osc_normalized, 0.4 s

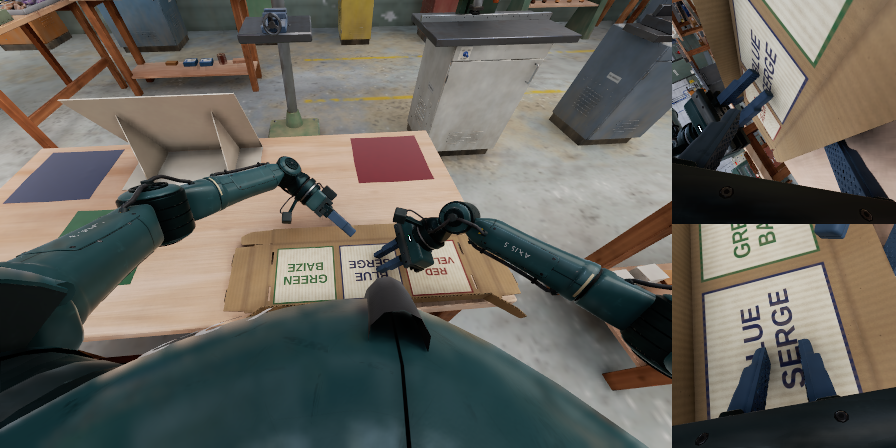R 426 -41 21, -13 61 -78, 97 23 2, 29. L 493 51 47, -32 -81 -49, 68 16 -71, 83. Base. Head 10 52. Camera 102 13 564, 61 11 -79, 17 -98 0

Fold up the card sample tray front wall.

[0.000, 0.000, -0.016, 0.000, 0.000, 0.000, 0.45, -0.005, -0.004, 0.000, 0.000, 0.000, 0.000, -0.45, 0.000, 0.000, 0.000, 0.000, 0.000]
